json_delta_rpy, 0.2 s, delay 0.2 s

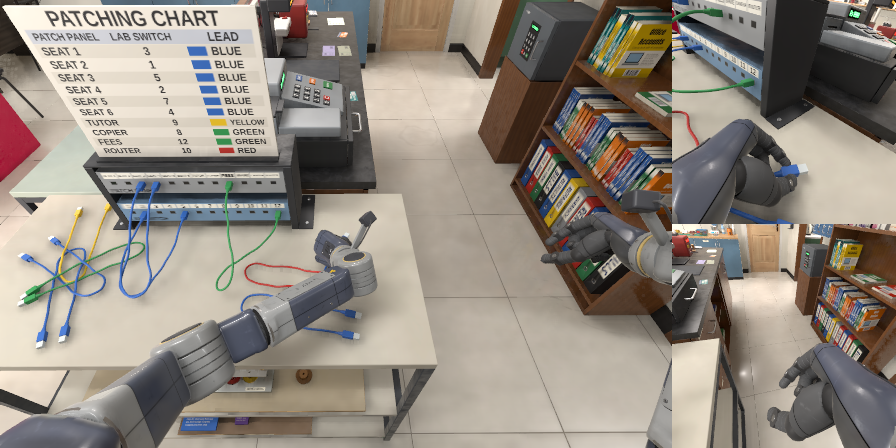R 458 -372 1058, 28 45 -85, 85 -53 0, 15, tips 15 25 124, 15 68 125, 6 43 74, -10 40 66, -22 39 59. L 649 -18 852, 62 -34 -71, -48 -88 0, 0, tips 16 -37 124, 16 -61 125, 6 -44 66, -9 -40 58, -21 -39 53. Base. Head 0 47. Camera 113 -2 1494, 68 0 -73, 0 -100 0

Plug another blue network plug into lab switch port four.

{"left": {"position": {"x": 0.0, "y": 8.5, "z": 9.2}, "grip": 0.01, "ring": {"ring_x": -1.0, "ring_y": -0.7, "ring_z": -0.5}}}
